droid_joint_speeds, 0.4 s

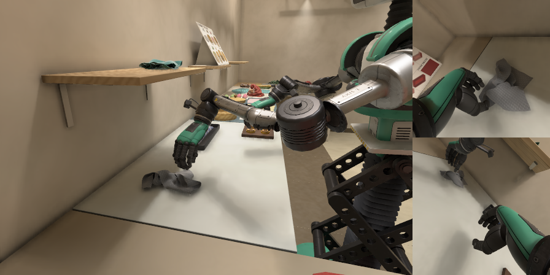R joints 39 56 -52 133 31 -62 42, 430 -91 129, 16 8 -98, 87 46 18, 40, tips 15 19 124, 21 74 125, 4 74 125, -12 75 122, -27 77 109. L joints 63 31 -62 78 25 -103 102, 592 254 85, 1 0 -100, -37 -93 0, 35, tips 15 -22 124, 21 -72 125, 4 -72 125, -12 -73 121, -27 -74 109. Torso joints 280. Base. Camera 288 868 406, 34 -88 -33, -93 -36 0

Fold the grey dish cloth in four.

[0.00, 0.00, 0.00, 0.00, 0.00, 0.00, 0.00, 0.58, 0.000, 0.000, 0.000, 0.000, 0.000, 0.000, 0.000, 0.000, 0.000, 0.000, 0.000, 0.000, 0.000, 0.000, 0.000, -0.05, -0.11, 0.11, -0.19, -0.02, -0.29, 0.40, 0.63, 0.000, 0.000, 0.000, 0.000, 0.000, 0.000, 0.000, 0.000, 0.000, 0.000, 0.000, 0.000, 0.000, 0.000, 0.000, 0.000, 0.000, 0.000, 0.000]
